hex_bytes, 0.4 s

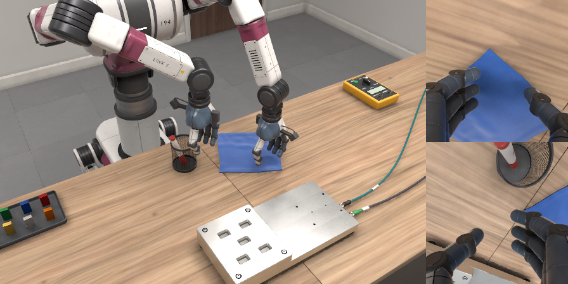R -41 767 948, 1 100 1, 43 -1 90, 36, tips 0 -27 145, 23 26 147, 0 27 147, -23 26 147. L 170 871 1024, 1 100 1, -72 2 -69, 58, tips 0 45 145, 23 -30 147, 0 -31 147, -23 -32 147. Camera 920, -1 62 78, 100 1 0

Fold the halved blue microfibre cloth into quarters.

7729289777DC80E62DB5C80080080080080080080080080080080080086E7678117F07E7493B2780075D8018008338018007FB801800811801
